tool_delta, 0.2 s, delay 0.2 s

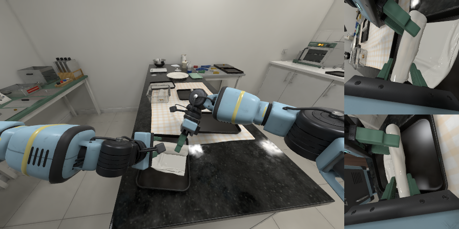R 24 374 303, -40 79 -46, 8 53 84, 29. L -59 373 310, 38 63 68, -6 75 -66, 46. Base. Head 0 35. Camera 412, 0 57 82, 100 0 0

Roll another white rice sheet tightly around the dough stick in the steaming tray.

R501501500500500500495 L499500479495496499506 B500500500
